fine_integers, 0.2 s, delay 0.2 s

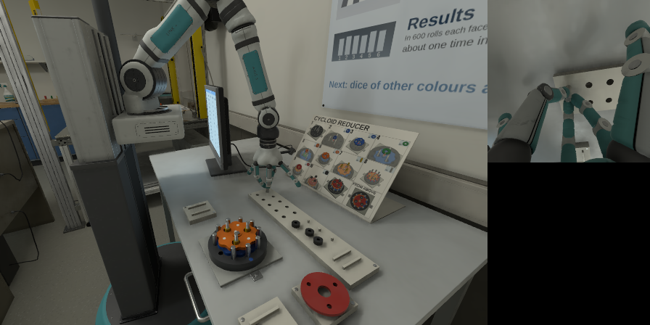R 445 -139 51, 0 0 -100, -78 -62 0, 6, tips 0 -11 146, 108 -35 133, 6 8 146, -7 9 146, -107 -35 135. Base. Camera 162 -835 436, 25 90 -37, 96 -28 -3
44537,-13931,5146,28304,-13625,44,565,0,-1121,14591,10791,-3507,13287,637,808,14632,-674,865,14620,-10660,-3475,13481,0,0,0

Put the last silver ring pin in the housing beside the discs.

44524,-13914,5867,28322,-13608,19,0,0,906,13204,9874,-3196,13958,-437,-639,13462,425,-543,13454,-9817,-3197,14111,9,3,1
